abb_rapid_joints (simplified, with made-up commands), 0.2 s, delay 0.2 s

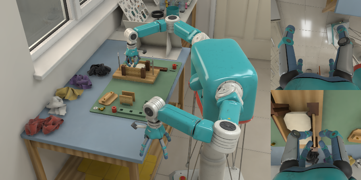R joints 54 83 -50 96 91 -88 4, 453 -466 130, 1 0 -100, 93 37 1, 29, tips 0 -22 122, 20 0 121, 0 20 122, -21 0 121. L joints 66 92 -52 117 -77 93 -18, 384 397 217, 0 0 -100, 51 -86 0, 126, tips 0 73 123, 73 0 123, 0 -73 123, -73 0 123. Torso joints 402. Base. Camera 460 1419 1224, -1 -82 -57, -100 5 -6
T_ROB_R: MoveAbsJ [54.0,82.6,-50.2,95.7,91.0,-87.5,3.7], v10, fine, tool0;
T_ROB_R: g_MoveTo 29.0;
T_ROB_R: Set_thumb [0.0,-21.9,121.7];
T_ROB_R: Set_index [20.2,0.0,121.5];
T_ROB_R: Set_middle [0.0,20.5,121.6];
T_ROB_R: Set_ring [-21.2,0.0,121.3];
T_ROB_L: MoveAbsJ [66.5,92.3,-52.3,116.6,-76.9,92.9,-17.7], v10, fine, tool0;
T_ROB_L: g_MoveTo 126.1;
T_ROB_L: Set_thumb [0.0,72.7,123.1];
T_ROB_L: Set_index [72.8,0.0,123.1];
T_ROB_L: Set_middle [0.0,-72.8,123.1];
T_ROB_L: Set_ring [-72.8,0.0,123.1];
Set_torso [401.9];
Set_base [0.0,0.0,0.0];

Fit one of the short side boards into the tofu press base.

T_ROB_R: MoveAbsJ [58.8,76.7,-50.3,98.8,89.4,-91.9,12.7], v200, fine, tool0;
T_ROB_R: g_MoveTo 23.3;
T_ROB_R: Set_thumb [0.0,-22.3,123.1];
T_ROB_R: Set_index [22.4,0.0,123.6];
T_ROB_R: Set_middle [0.0,22.5,123.6];
T_ROB_R: Set_ring [-22.4,0.0,123.1];
